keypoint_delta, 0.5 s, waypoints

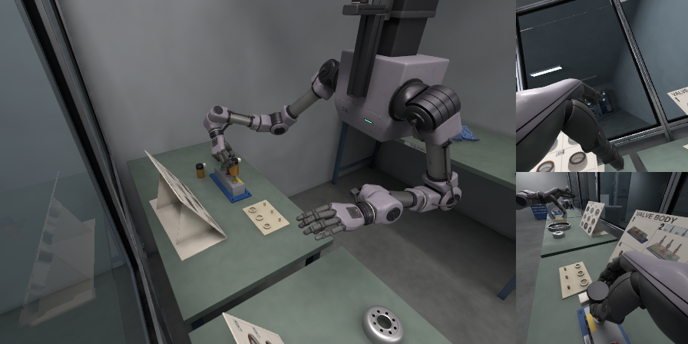R -117 608 1030, 56 82 -12, -19 -1 -98, 33, tips 14 21 124, 22 69 125, 5 69 125, -12 43 56, -28 40 51. L 142 506 510, -82 58 -7, 50 75 43, 96, tips 15 12 123, 26 -105 124, 5 -106 125, -16 -106 122, -40 -102 103. Base. Camera 786, 0 54 84, 100 0 0

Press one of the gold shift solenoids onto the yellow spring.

R499534499498501486504501516t504529492i499486496m500486495r500500500l500499500 B500500500
